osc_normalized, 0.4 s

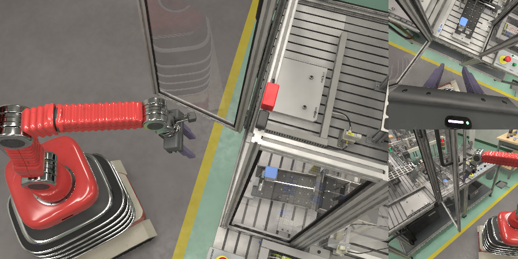R 531 -230 276, 33 -18 -92, -49 -87 0, 57. Camera 287 -698 1664, 19 34 -92, 88 -47 0

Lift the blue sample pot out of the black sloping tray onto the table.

[0.477, -0.289, -0.243, -0.105, -0.145, -0.226, 0.10]
